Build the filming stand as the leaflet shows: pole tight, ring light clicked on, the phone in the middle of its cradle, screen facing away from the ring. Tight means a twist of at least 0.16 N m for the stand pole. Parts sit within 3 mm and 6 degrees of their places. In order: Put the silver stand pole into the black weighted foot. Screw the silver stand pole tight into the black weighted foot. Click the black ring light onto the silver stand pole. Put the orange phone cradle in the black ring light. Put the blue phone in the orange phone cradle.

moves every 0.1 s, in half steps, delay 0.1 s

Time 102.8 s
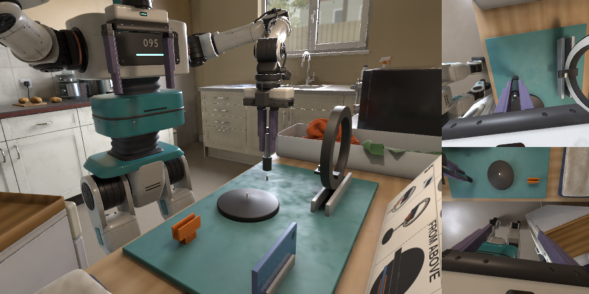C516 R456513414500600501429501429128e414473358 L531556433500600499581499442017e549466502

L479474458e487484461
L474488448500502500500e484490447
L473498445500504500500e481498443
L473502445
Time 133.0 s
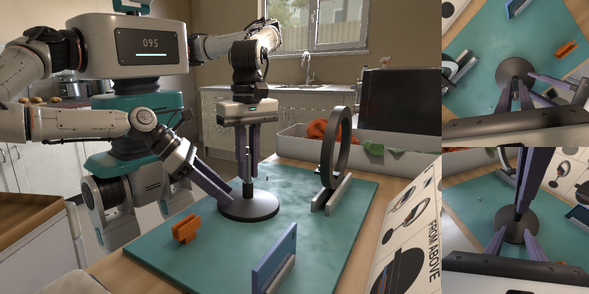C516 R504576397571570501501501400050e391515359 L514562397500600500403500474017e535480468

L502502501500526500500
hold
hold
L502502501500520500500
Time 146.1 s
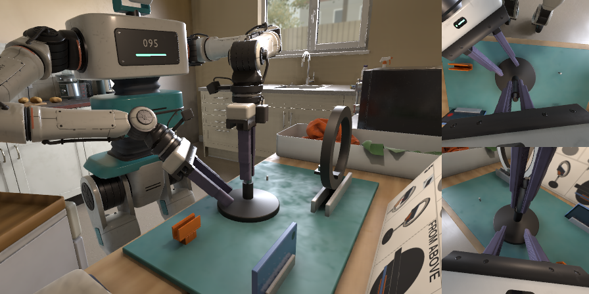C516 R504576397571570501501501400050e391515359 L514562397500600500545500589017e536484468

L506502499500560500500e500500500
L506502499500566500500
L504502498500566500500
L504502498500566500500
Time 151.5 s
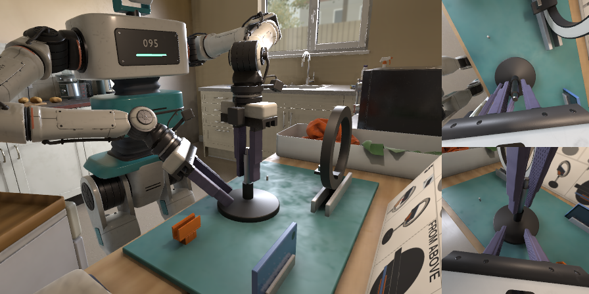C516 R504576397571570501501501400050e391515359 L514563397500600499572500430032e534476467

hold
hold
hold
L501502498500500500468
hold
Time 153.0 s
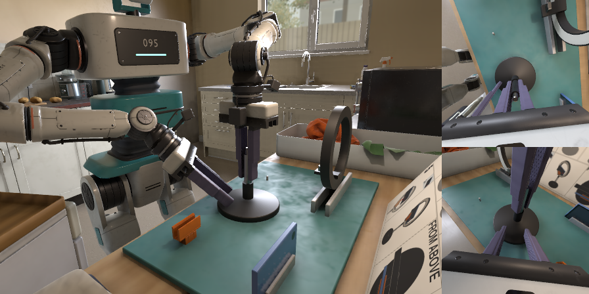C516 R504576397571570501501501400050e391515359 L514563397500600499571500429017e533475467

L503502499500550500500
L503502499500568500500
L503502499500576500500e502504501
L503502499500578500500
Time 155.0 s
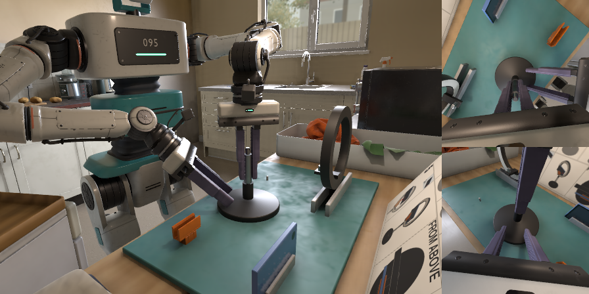C516 R504576397571570501501501400050e391515359 L514563397499600500400499491017e535481468

L503502499500524500500
L503502499500540500500e501496503
L503502499500552500500
L503502499500556500500
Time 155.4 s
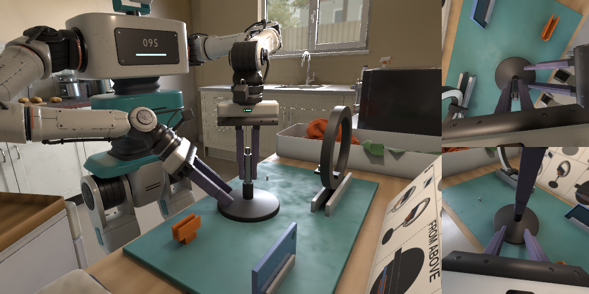C516 R504576397571570501501501400050e391515359 L514563397500600500402500518017e535481468

L503502499500558500500
L502502501500558500500
L504502500500558500500e500496500
L504502500500558500500
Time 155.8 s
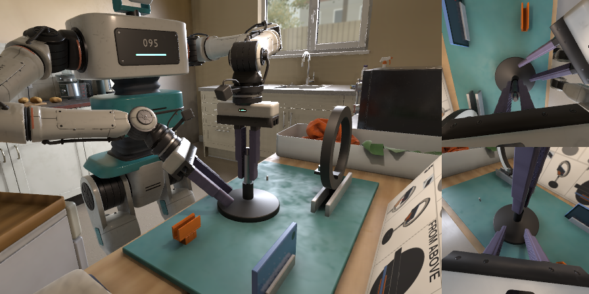C516 R504576397571570501501501400050e391515359 L514563397500600501418500557018e535482468

L503502499500558500500
L503502499500558500500
L503502499500558500500
L503502499500548500500
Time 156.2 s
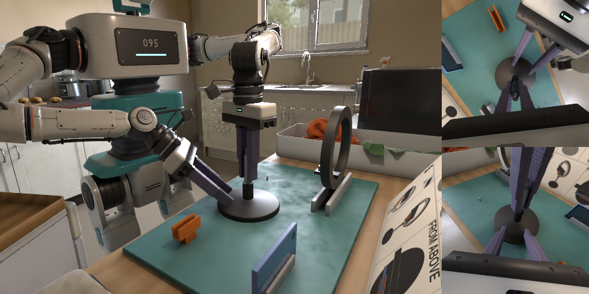C516 R504576397571570501501501400050e391515359 L514563397500600500449500586018e535483468

L501502498500534500500
L499502497500518500500
L499502497500508500500
hold
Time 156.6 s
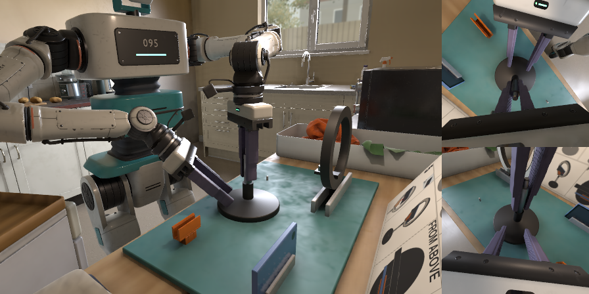C516 R504576397571570501501501400050e391515359 L514563397500600500463500593017e535483468

hold
L500502500500500500533
hold
hold
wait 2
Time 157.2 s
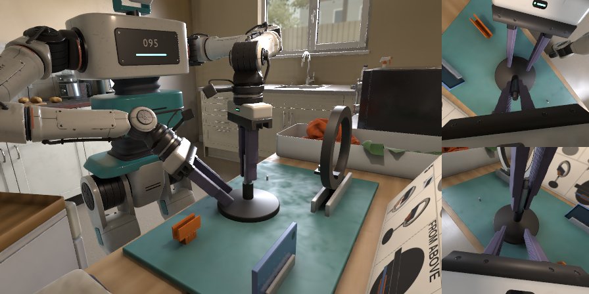C516 R504576397571570501501501400050e391515359 L514563397500600500464500593040e536483468

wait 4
L501500498
hold
hold
L500512500500490500488
L501522498500478500500
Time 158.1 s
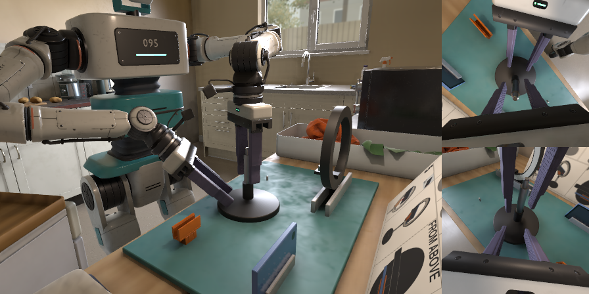C516 R504576397571570501501501400050e391515359 L514563397500600500463500593050e535484468

L501528498500472500500e496504495
L501528498500470500500e498506499
L500526500500472500500e499512497
L500522500500478500500
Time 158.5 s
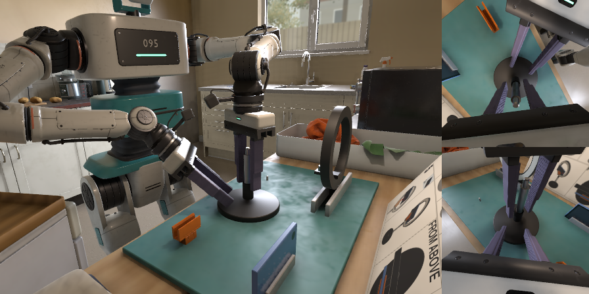C516 R504576397571570501501501400050e391515359 L514569397500600501444500583038e535486467

L501512498500488500500
hold
L500502500
L500502500500502500462
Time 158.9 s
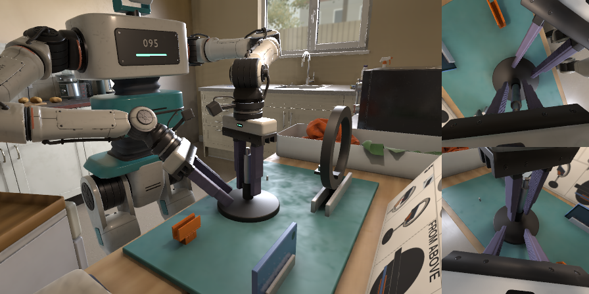C516 R504576397571570501501501400050e391515359 L514571397500600501438500578038e535487467

hold
L500500500500500500500
hold
hold
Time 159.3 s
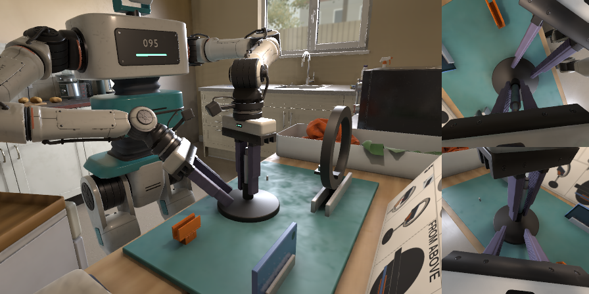C516 R504576397571570501501501400050e391515359 L514571397500600501438500579025e535487467

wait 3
L503500499500504500500
L503500499500508500500
L503500499500512500500
L503500499500514500500
L503500499500514500500
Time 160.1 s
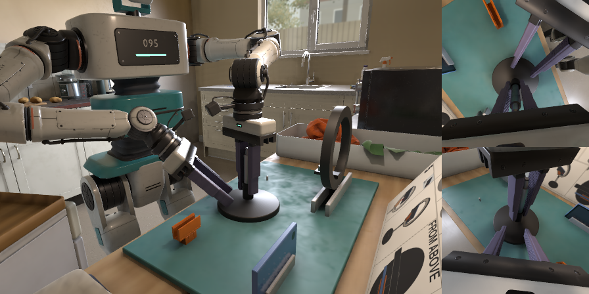C516 R504576397571570501501501400050e391515359 L514571397500600501442499582025e535487467

L503500499500512500500
L501500498500508500500
hold
hold
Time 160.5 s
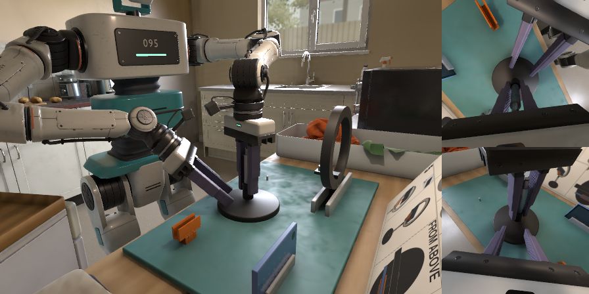C516 R504576397571570501501501400050e391515359 L514571397500600501447499585025e535487467

L501500498500502500519
hold
hold
hold
hold
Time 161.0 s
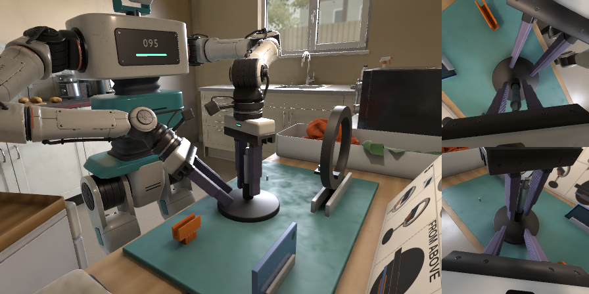C516 R504576397571570501501501400050e391515359 L514571397500600501447500585044e535487467

hold
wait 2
L500492500
L500480500
L500464500
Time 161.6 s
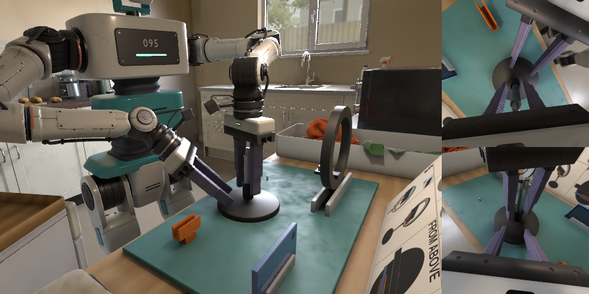C516 R504576397571570501501501400050e391515359 L514569397500600501448500585044e535486467

L500452500
L503436499e501462503
L503426499500500500512e502456508
L500418500500498500500e500458507
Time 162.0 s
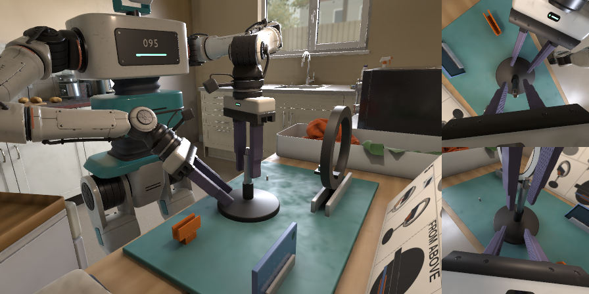C516 R504576397571570501501501400050e391515359 L514555397500600500448500585044e536478469

L499414502502494501500e495454504
L499412502502488501500
L502412501500484500500
L509414501500484500500
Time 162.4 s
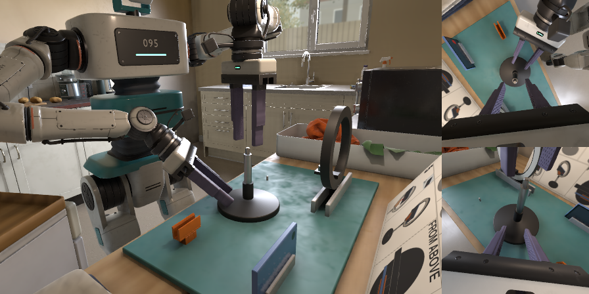C516 R504576397571570501501501400050e391515359 L514536397500600500441500581056e535469470

L522418502500484500500
L542428505502484501500
L561438508502484501500e499470513
L575458512500484500500
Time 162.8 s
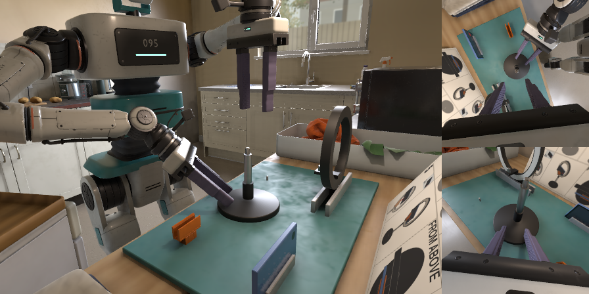C516 R504576397571570501501501400050e391515359 L523520399500600501432499573056e534462472

L585476516500484500500
L589490516500484500500
L590494514501484498500
L589494513501484498500
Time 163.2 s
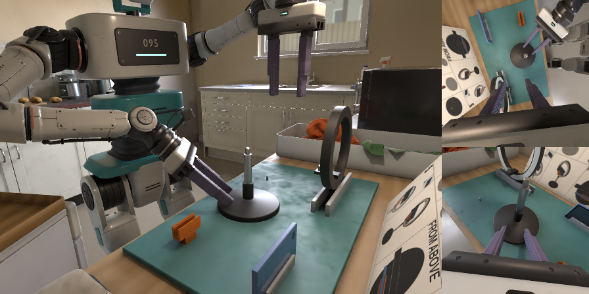C516 R504576397571570501501501400050e391515359 L541516402499600500423499564056e537462476

L590492512500484500500
L589494513
L581496514
L571504512499500497500
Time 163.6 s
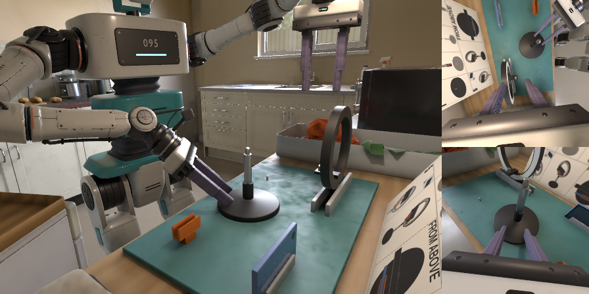C516 R504576397571570501501501400050e391515359 L560515405499600500419499559056e536464474

L560514510
L541526507
L518534502e507510500
L507530500e507504507
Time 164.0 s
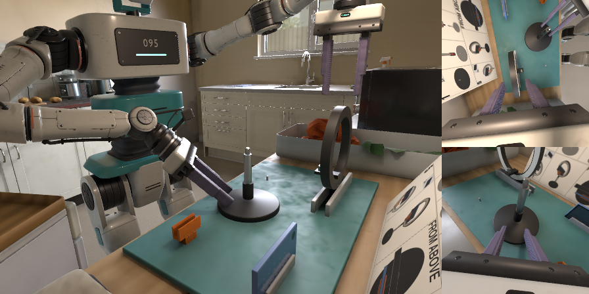C516 R504576397571570501501501400050e391515359 L569519407499600500419499559056e536466473

L503522499
hold
hold
hold
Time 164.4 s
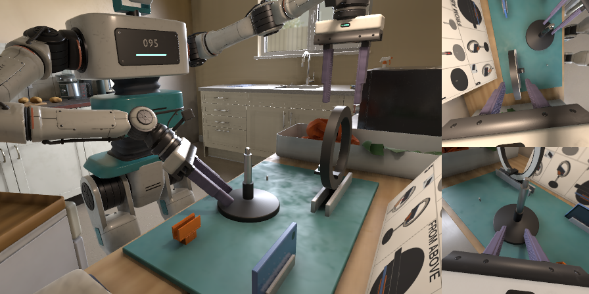C516 R504576397571570501501501400050e391515359 L569522407500600500419500559056e537467474

L501510498
L499520497
L501528498
L501530498
L501534498
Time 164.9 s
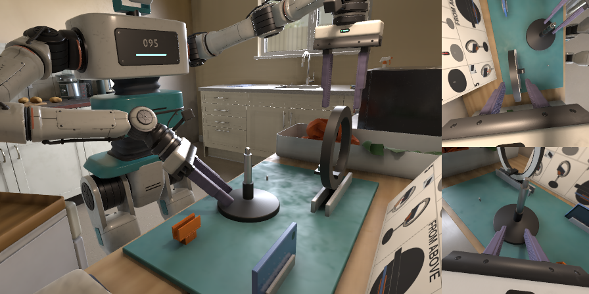C516 R504576397571570501501501400050e391515359 L569526406500600500419500558056e538469474

L501534498
L501526498
L498518499
L498510499
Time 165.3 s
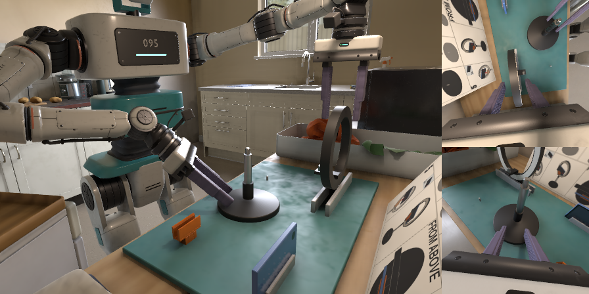C516 R504576397571570501501501400050e391515359 L569532406500600500419500558056e539472475

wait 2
L501500498500500500460
L501500498500500500460
L500502500500500500460
L500502500
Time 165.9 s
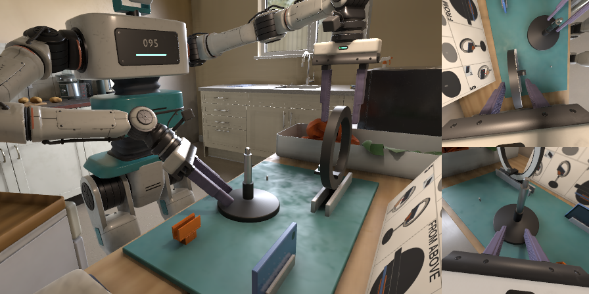C516 R504576397571570501501501400050e391515359 L569533406500600500419500558048e539472475

L501500498500500500463
L501500498
hold
hold
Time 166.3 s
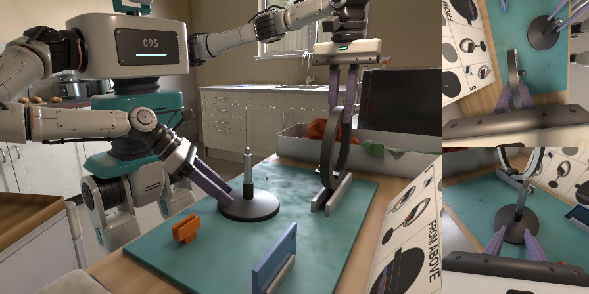C516 R504576397571570501501501400050e391515359 L569533406500600500419500558020e539472475

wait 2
L502494501
L502486501
L502474501
L500466500
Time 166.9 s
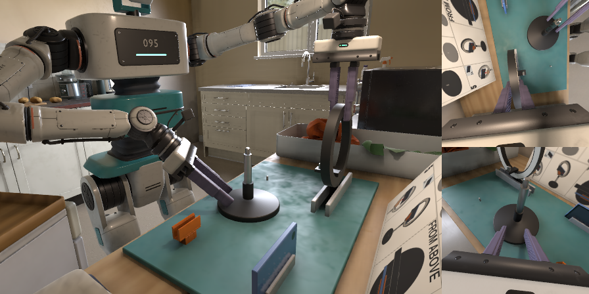C516 R504576397571570501501501400050e391515359 L569530406500600500419500558020e539471475

L500454500
L498446499
L494440498
L485436498
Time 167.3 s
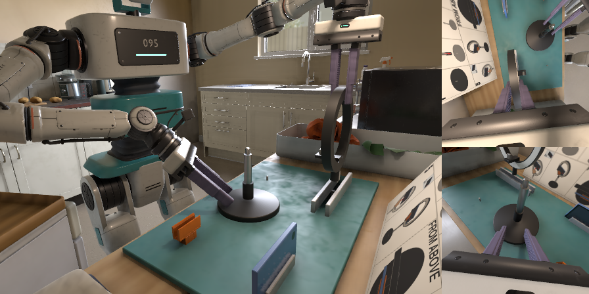C516 R504576397571570501501501400050e391515359 L568519406500600500419500558020e536466473

L473440497
L465444499e491464504
L458450499
L454452502
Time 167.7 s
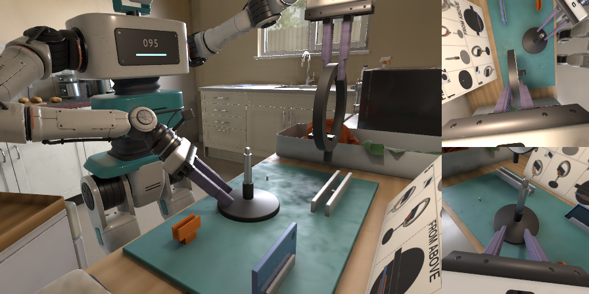C516 R504576397571570501501501400050e391515359 L561506406500600500419500558020e534459474

L454452502
L454452502
L452456501
L449458498
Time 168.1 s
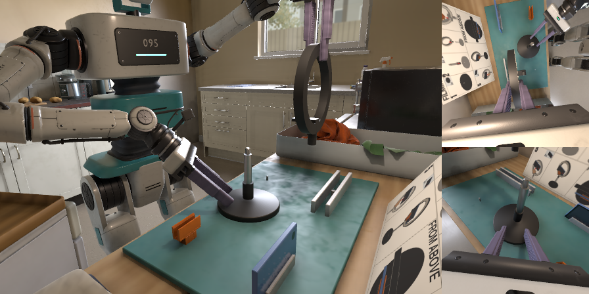C516 R504576397571570501501501400050e391515359 L550496407500600500419500558020e533454476

L444466495
L440476490502500501500e484480495
L439486485e480482490
L437492479
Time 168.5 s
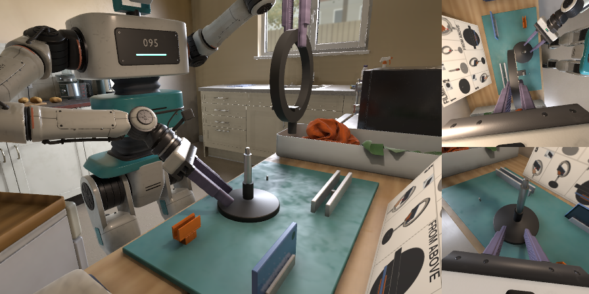C516 R504576397571570501501501400050e391515359 L537490405500600501419500558020e529450475

L437494477
L437494477
L440496479
L447498479
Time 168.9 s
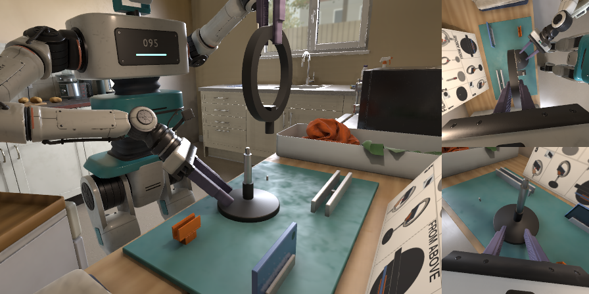C516 R504576397571570501501501400050e391515359 L524489400500600501419500558020e525448471

L455502481
L462506485
L475514491e495498497
L487520494
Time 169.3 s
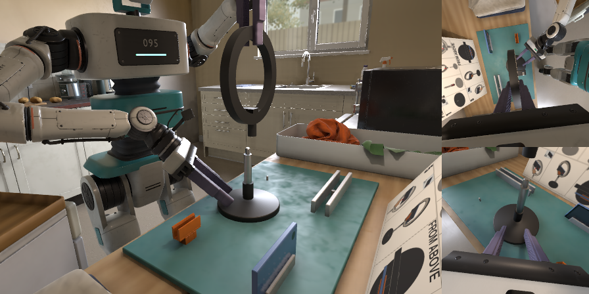C516 R504576397571570501501501400050e391515359 L515491397500600501419500558020e522448468

L496518495
L501514498
L503508499
hold
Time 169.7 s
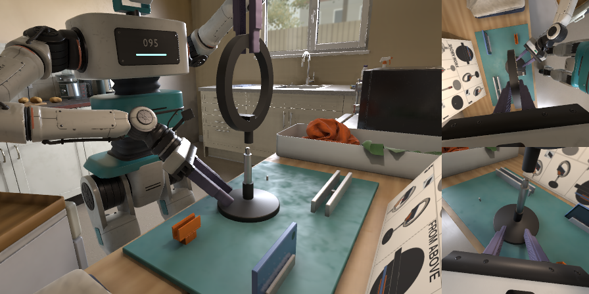C516 R504576397571570501501501400050e391515359 L515494397500600501419500558020e523449468

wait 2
L498502499
L497504498
L497508498
L496508500
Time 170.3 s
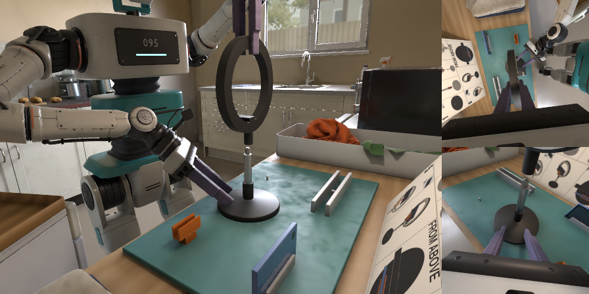C516 R504576397571570501501501400050e391515359 L514495397500600501419500558020e523450468

L498506499
L498504499
hold
hold
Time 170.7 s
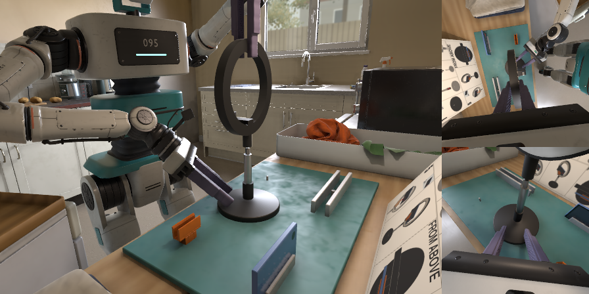C516 R504576397571570501501501400050e391515359 L513496396500600501419500558020e523450468

hold
L503500499
hold
L503502499
hold
L502502501
L502502501
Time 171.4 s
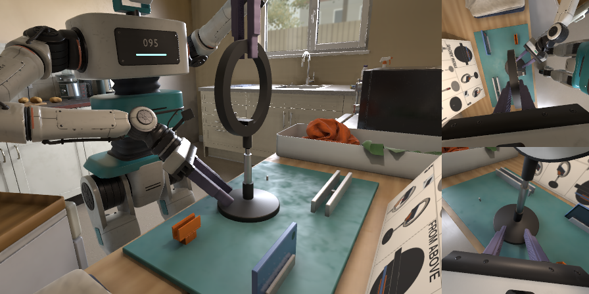C516 R504576397571570501501501400050e391515359 L514496397500600501419500558020e524450468

L501504498
L501506498
hold
L501504498
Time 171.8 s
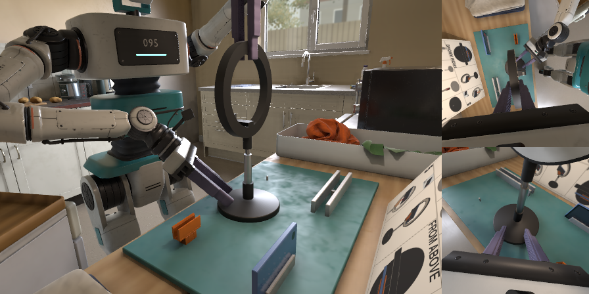C516 R504576397571570501501501400050e391515359 L514497397500600501419500558020e524451468

L501504498
hold
hold
L500500500
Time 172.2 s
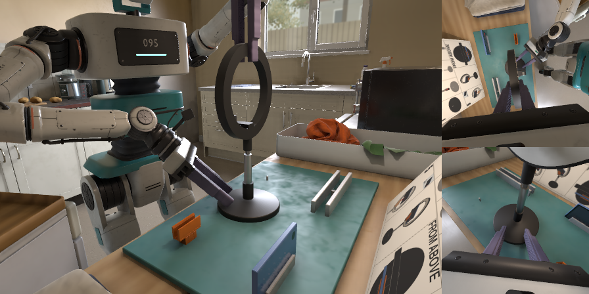C516 R504576397571570501501501400050e391515359 L514498397500600501419500558020e524451468

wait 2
L501502498
L501504498
L501506498
L500508500
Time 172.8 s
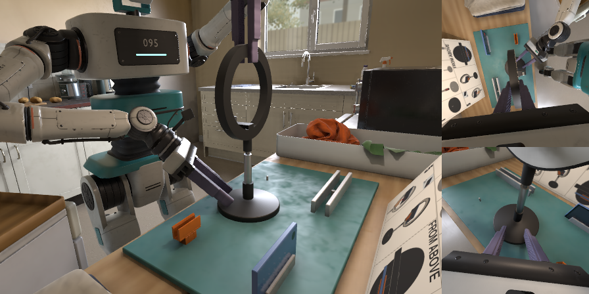C516 R504576397571570501501501400050e391515359 L514499396500600501419500558020e525451468

L502508501
L503508499
L501508498
L498508499
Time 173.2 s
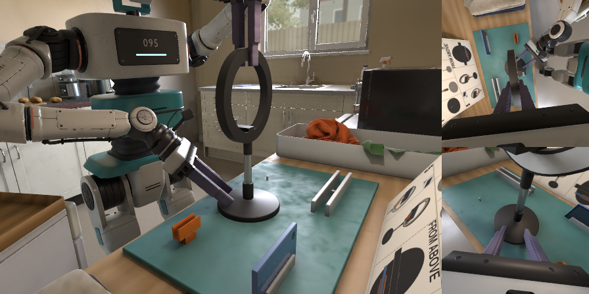C516 R504576397571570501501501400050e391515359 L514500396500600501419500558020e525452468

L498508499
L501510498
L499512497
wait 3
L500510500
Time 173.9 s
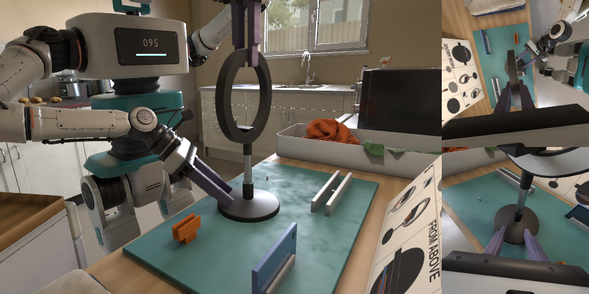C516 R504576397571570501501501400050e391515359 L514500397500600500419500558020e525452468

L500506500
L500504500
L501502498
L501500498
L498498499
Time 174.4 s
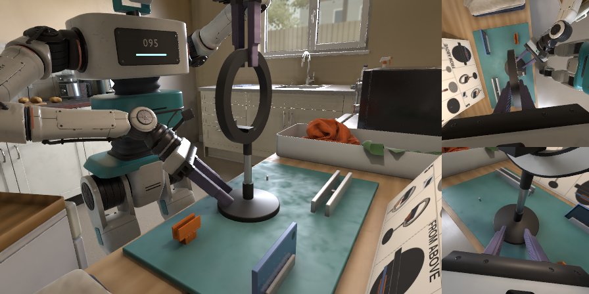C516 R504576397571570501501501400050e391515359 L514500397500600500419499558020e526452468

hold
hold
L498498499500500500536
hold
hold
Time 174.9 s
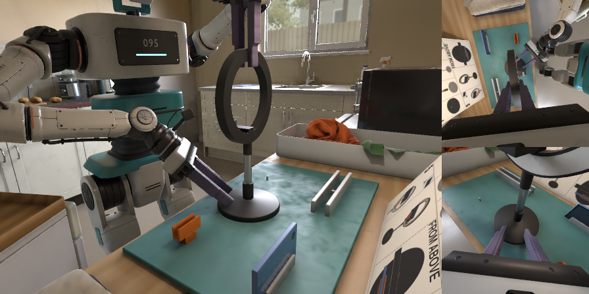C516 R504576397571570501501501400050e391515359 L514500397500600500419500558020e526452468

hold
hold
L503502499
L504502500500500500540
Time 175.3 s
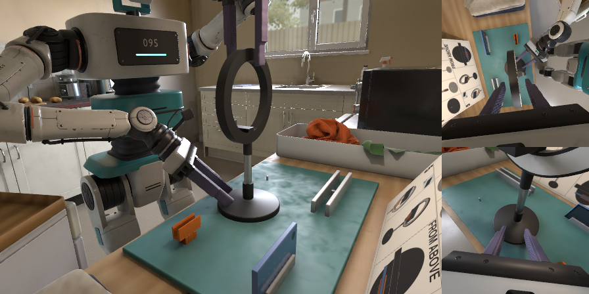C516 R504576397571570501501501400050e391515359 L514500397500600500419500558056e525452468

L509498508500500500540
L514494519500500500523
L525486535e523488536
L535482550e531486548
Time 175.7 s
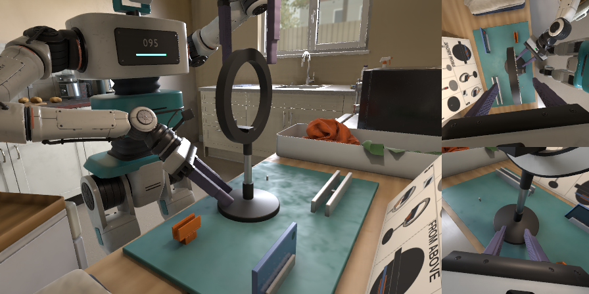C516 R504576397571570501501501400050e391515359 L517498401500600500419500558098e528451473

L541482559e536490556
L536486563e535496557
L529488566e533498561
L523488569e529496563
